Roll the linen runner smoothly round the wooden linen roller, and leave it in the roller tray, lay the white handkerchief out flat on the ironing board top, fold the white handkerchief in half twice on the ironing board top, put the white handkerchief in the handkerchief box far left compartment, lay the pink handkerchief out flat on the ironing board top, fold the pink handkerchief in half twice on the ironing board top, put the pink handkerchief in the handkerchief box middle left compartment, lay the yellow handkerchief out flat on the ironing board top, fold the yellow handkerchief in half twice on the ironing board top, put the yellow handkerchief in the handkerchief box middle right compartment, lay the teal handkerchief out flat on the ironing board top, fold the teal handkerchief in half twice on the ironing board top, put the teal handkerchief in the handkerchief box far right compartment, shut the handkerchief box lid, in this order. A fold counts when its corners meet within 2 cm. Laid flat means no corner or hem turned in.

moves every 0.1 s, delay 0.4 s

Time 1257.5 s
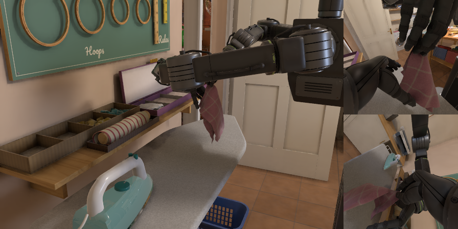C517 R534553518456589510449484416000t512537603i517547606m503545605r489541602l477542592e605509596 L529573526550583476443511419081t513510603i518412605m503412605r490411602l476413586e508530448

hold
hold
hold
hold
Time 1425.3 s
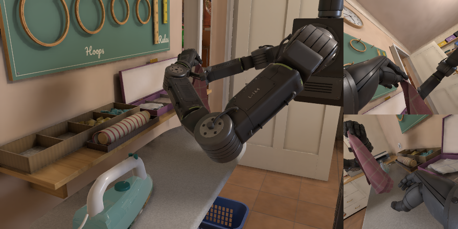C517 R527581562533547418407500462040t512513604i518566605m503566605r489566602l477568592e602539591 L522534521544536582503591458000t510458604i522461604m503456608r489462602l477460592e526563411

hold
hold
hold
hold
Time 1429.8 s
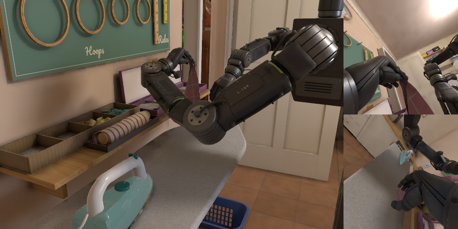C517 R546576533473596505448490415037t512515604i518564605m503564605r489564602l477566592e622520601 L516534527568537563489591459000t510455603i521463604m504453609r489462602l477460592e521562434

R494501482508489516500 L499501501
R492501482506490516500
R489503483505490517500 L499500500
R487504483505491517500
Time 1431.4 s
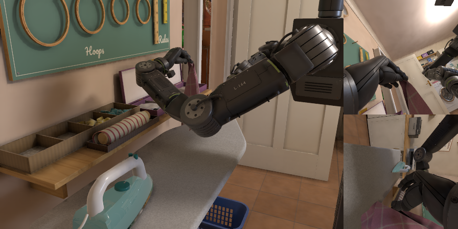C517 R535576517426567509483494402037t512515604i518564605m503564605r489564602l477566592e612534596 L514534529574537557485591460000t510455603i521463604m504453609r489462602l477460592e519559440

hold
hold
hold
hold
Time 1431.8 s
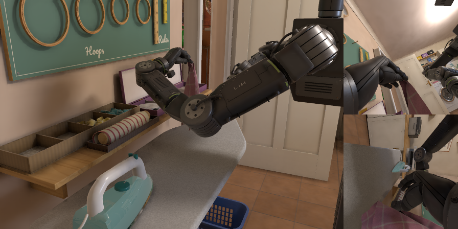C517 R535576517426567509483494402037t512515604i518564605m503564605r489564602l477566592e612534596 L514534529574537557485591460000t510455603i521463604m504453609r489462602l477460592e519559440

hold
hold
hold
hold
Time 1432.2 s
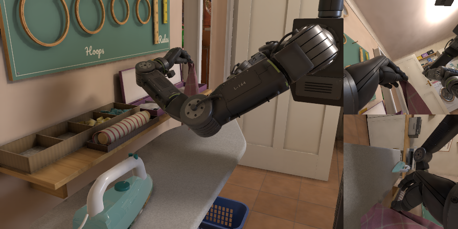C517 R535576517426567509483494402037t512515604i518564605m503564605r489564602l477566592e612534596 L514534529574537557485591460000t510455603i521463604m504453609r489462602l477460592e519559440

hold
hold
hold
hold
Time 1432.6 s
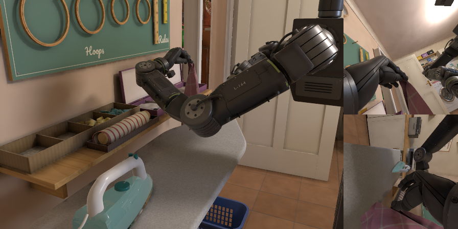C517 R535576517426567509483494402037t512515604i518564605m503564605r489564602l477566592e612534596 L514534529574537557485591460000t510455603i521463604m504453609r489462602l477460592e519559440

hold
hold
hold
hold
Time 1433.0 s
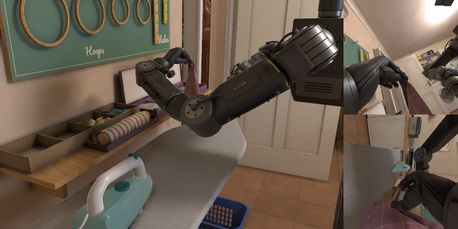C517 R535576517426567509483494402037t512515604i518564605m503564605r489564602l477566592e612534596 L514534529574537557485591460000t510455603i521463604m504453609r489462602l477460592e519559440

hold
hold
hold
hold
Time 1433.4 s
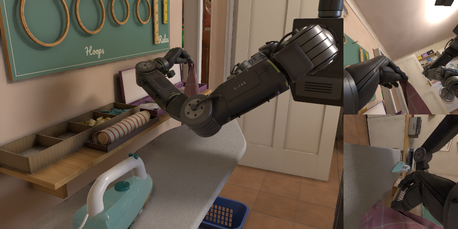C517 R535576517426567509483494402037t512515604i518564605m503564605r489564602l477566592e612534596 L514534529574537557485591460000t510455603i521463604m504453609r489462602l477460592e519559440

hold
hold
hold
hold
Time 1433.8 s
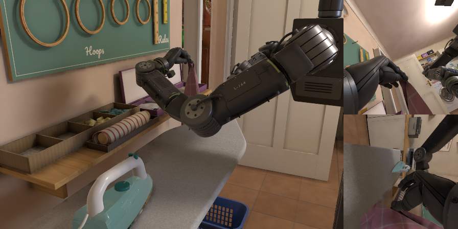C517 R535576517426567509483494402037t512515604i518564605m503564605r489564602l477566592e612534596 L514534529574537557485591460000t510455603i521463604m504453609r489462602l477460592e519559440

hold
hold
hold
hold
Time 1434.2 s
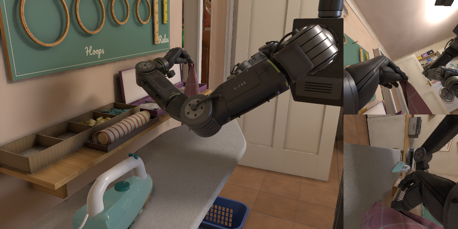C517 R535576517426567509483494402037t512515604i518564605m503564605r489564602l477566592e612534596 L514534529574537557485591460000t510455603i521463604m504453609r489462602l477460592e519559440

hold
hold
hold
hold
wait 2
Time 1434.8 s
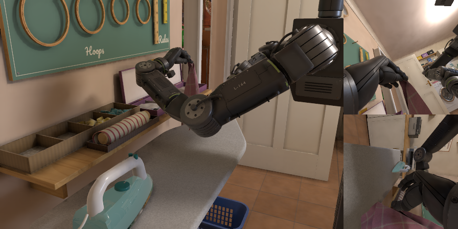C517 R535576517426567509483494402037t512515604i518564605m503564605r489564602l477566592e612534596 L514534529574537557485591460000t510455603i521463604m504453609r489462602l477460592e519559440

hold
hold
hold
hold
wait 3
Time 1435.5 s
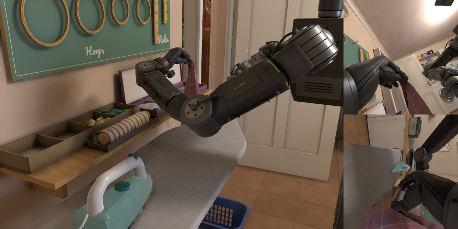C517 R535576517426567509483494402037t512515604i518564605m503564605r489564602l477566592e612534596 L514534529574537557485591460000t510455603i521463604m504453609r489462602l477460592e519559440

hold
hold
hold
hold
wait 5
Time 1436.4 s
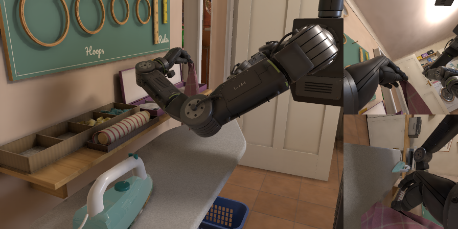C517 R535576517426567509483494402037t512515604i518564605m503564605r489564602l477566592e612534596 L514534529574537557485591460000t510455603i521463604m504453609r489462602l477460592e519559440

R494501502500497500500
R487502504500494500500
R482503505500492500500
R482502505500491500500
R484501504
R487500502
R488501501
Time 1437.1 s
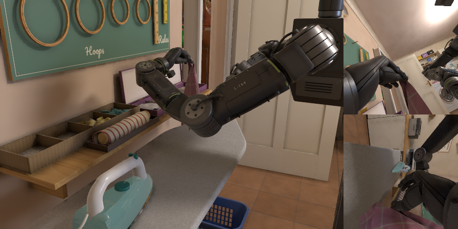C517 R534576517426567507485494401037t512515604i518564605m503564605r489564602l477566592e611533596 L514534529574537557485591460000t510455603i521463604m504453609r489462602l477460592e519559440

R490501500
R490502499
R491502499
R492501498
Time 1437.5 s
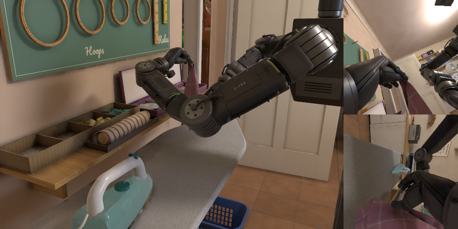C517 R528576519426567501493494400037t512515604i518564605m503564605r489564602l477566592e606526596 L514534529574537557485591460000t510455603i521463604m504453609r489462602l477460592e519559440

R493501497
R493501498
R493501498
hold
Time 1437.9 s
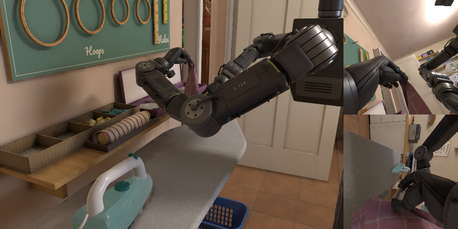C517 R524577519426567501493494400037t512515604i518564605m503564605r489564602l477566592e603525595 L514534529574537557485591460000t510455603i521463604m504453609r489462602l477460592e519559440

hold
hold
hold
R499501501t500502500i500498500m500498500r500498500l500498500
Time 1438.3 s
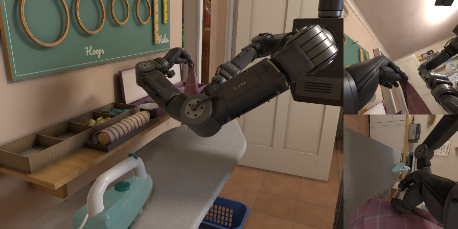C517 R522577518426567501493494400037t512515604i518564605m503564605r489564602l477566592e602525594 L514534529574537557485591460000t510455603i521463604m504453609r489462602l477460592e519559440

R497502502t500504500m500499500r500494500l500494500
R495502503t500502500m500498500r500498500l500498500
R494502503501499500500t500502500i500499500r500495500l500495500
R494502503t501508498i500495499m500497499r500496500l500496500
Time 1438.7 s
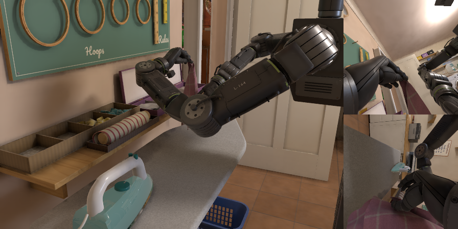C517 R521577518426567501493494400037t512515604i518564605m503564605r489564602l477566592e601525594 L514534529574537557485591460000t510455603i521463604m504453609r489462602l477460592e519559440

R495502503t500504500i500496500m500496500r500498500l500498500
Rt500505499m500498500r500498500l500497500
R498501501t499498501i500500501r500501500l500501500
Rt500503500i500498500m500499500r500497500l500497500
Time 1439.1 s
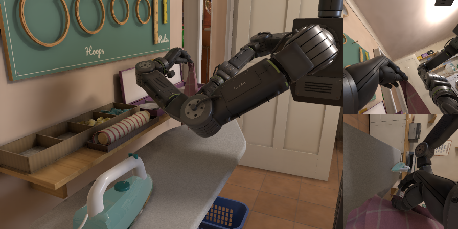C517 R520577519426567501493494400032t513517604i518562605m503562605r489560602l477562592e600524593 L514534529574537557485591460000t510455603i521463604m504453609r489462602l477460592e519559440

Rt501510498i500494499m500497499r500496500l500497500
Rt500499500i500499500m500499500r500501500l500501500
hold
hold
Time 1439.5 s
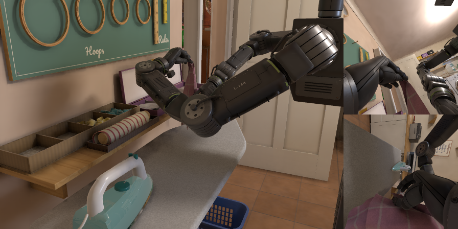C517 R518578520426567501494495400024t513522604i518558605m503559605r489557602l477559592e599522593 L514534528574537557485591460000t510455603i521463604m504453609r489462602l477460592e519559440

hold
Ri500501500
hold
hold
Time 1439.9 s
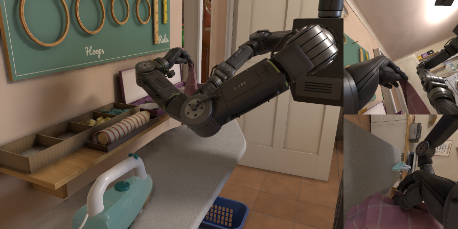C517 R518578520426567501494495400020t513524604i518556605m503558605r489557602l477559592e599522593 L514534528574537557485591460000t510455603i521463604m504453609r489462602l477460592e519559440

hold
hold
hold
hold
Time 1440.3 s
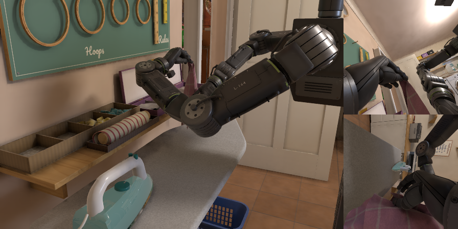C517 R518578520426567501494495400024t512521604i518558605m503558605r489558602l477560592e599522593 L514534528574537557485591460000t510455603i521463604m504453609r489462602l477460592e519559440

hold
hold
hold
Rt500502500i500496500m500497500r500496500l499497500
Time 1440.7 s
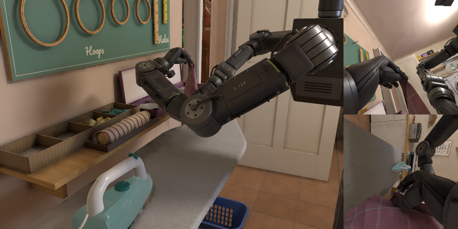C517 R518578520426567501494495400024t512521604i518558605m503558605r489558602l477560592e599522593 L514534529574537557485591460000t510455603i521463604m504453609r489462602l477460592e519559440

R501500500i500498500m500499500r500494500l499494500
R500500501t501509498i500495498m500498499l500494500
R500500502t500503500i500496500m500496500l500497500
R500500502t500502500i500496500r500495500l500495500
R500500502t499500501m500496501r500495500l500495500
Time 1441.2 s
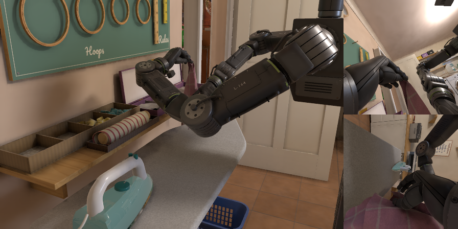C517 R518578520426567501494495400023t513521604i518557605m503557605r489557602l477559592e599522593 L514534529574537557485591460000t510455603i521463604m504453609r489462602l477460592e519559440

Rt500502501i500495500m500495500r500495500l500495500
Rt500503500m500495500r500495500l500494500
Rt500504500i500495500m500495500r500495500l500495500
Rt500505500i500495500m500495500r500494500l500494500
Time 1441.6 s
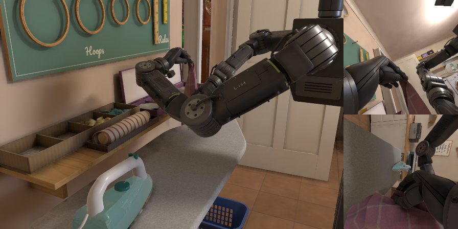C517 R518578520426567501494495400014t513526604i518552605m503553605r489551602l477553592e599521593 L514534529574537557485591460000t510455603i521463604m504453609r489462602l477460592e519559440

Ri500495500m500495500r500494500l500494500
Rt500504500i500495500m500495500r500495500
Rt500505500i500495499m500495500
Rt500506500i500494499m500494500
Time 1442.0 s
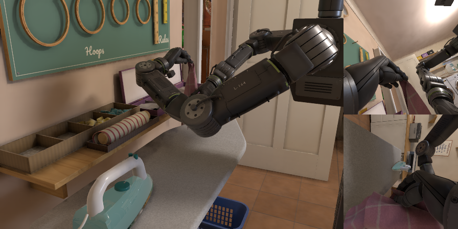C517 R518577521426567501494495400005t513529604i518547605m503547605r489544602l477545592e599521593 L514534529574537557485591460000t510455603i521463604m504453609r489462602l477460592e519559440

Rt500507499
Rt500507499i499496499m500498499
Rt501515495i499492497m500496497
Rt502523491i498488495m501494496
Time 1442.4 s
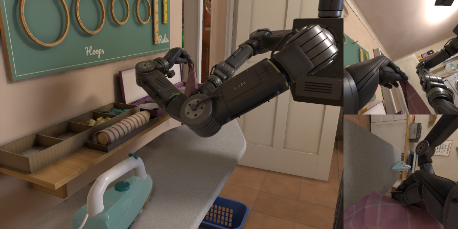C517 R518577521426567501494495400000t513532605i518543606m503542606r489539603l476540592e599521593 L514534529574537557485591460000t510455603i521463604m504453609r489462602l477460592e519559440

Rt503526488i498485493m501492496
hold
hold
hold
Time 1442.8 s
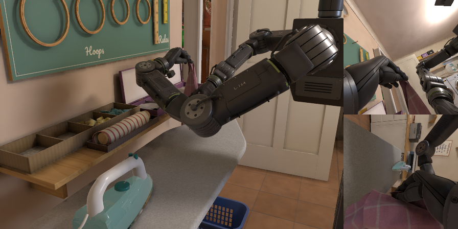C517 R518577521426567501494495400000t512533606i518543606m503540606r489538602l477540592e599521593 L514534529574537557485591460000t510455603i521463604m504453609r489462602l477460592e519559440

hold
hold
hold
hold
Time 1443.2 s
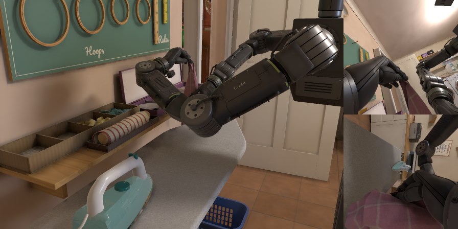C517 R518577521426567501494495400000t512535605i517543606m502539606r489538602l477540592e599521593 L514534529574537557485591460000t510455603i521463604m504453609r489462602l477460592e519559440

hold
hold
hold
hold
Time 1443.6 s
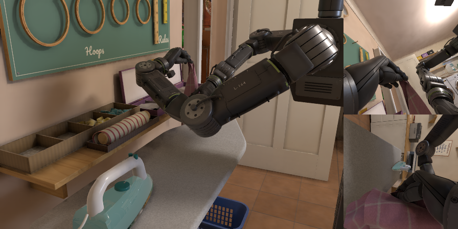C517 R518577521426567501494495400000t512535605i517543606m502539606r489538602l477540592e599521593 L514534528574537557485591460000t510455603i521463604m504453609r489462602l477460592e519559440

hold
R505499496499504497500 L498502501497498502500
R510497493498508494500 L496504501494496505500
R514494490498512492500 L493505502491494507500
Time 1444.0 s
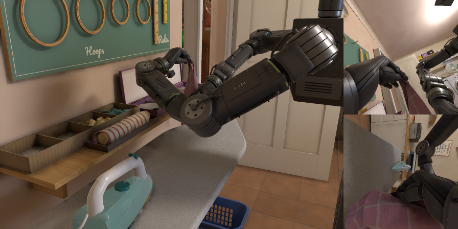C517 R518577521426567501494495400000t512535605i517543606m502539606r489538602l477540592e599521593 L514534528574537557485591460000t510455603i521463604m504453609r489462602l477460592e519559440

R516493489497513490500 L492505502490493509500
R516493489497513490500 L492505501490492509500
R516493490497513490500 L493505501490492509500
R516494491496513490500 L495507500490492508500
R516493491495512490500t503523490e498500499 L496507499490493507500
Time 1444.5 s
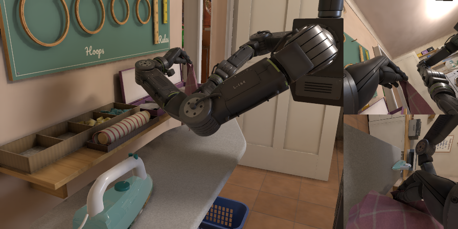C517 R520577520429571504487494401000t512536605i517543606m502539606r489538602l477540592e600523593 L513535529571542557483588456000t510455603i521463604m504453609r489462602l477460592e518558438

R516492492494511489500e498498499 L497508499490493506500
R515491492494510489500e497496499 L497508500490493506500
R515491492494510489500e497498499 L497509500490493505500
R515491492493510489500e497498499 L497508500491494505500e494489489
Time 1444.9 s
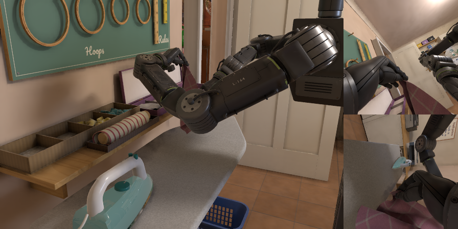C517 R525575517438578511473493404000t512536605i517543606m502539606r489538602l477540592e600527593 L510537530562554557479581445000t510454603i521463604m504453609r489462602l477460592e516554435

R515491492493511489500e497498499 L498508499491494505500
R514491492493511490500e497497499 L498508499491494505500
R513490493493511490500 L499509499490494505500
R512490494494510490500 L499509499490494505500
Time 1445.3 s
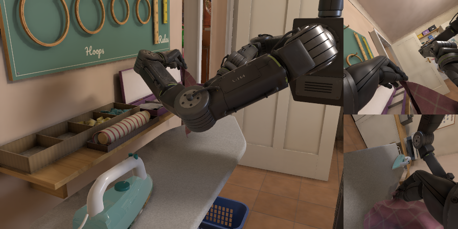C517 R530572515449585513461490408000t512536605i517544606m502539606r489538602l477540592e600526593 L509540530554564555479573435000t510454603i521463604m504453609r489462602l477460592e514552432

R512490494493510489500 L500510498490494505500
R511490495493510489500 L500510497491493505500
R510491495492511489500 L501511497490493505500
R510491495491511490500 L500511497490494504500
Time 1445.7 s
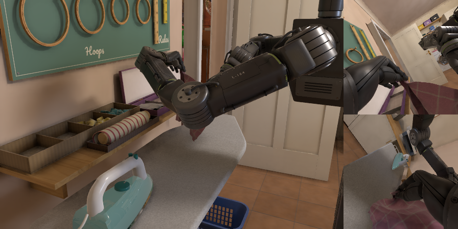C517 R534570512460591511450489414000t512537605i517544606m502539606r489538602l477540592e599526592 L508542530547572552480565427000t510454603i521463604m504453609r489462602l477460592e513548429

R510492495491511491500 L500511497489494503500
R510491495490511491500 L500510498489494502500
R510491496490511491500 L500511498489494502500
R509491496489511491500 L500511498489494503500
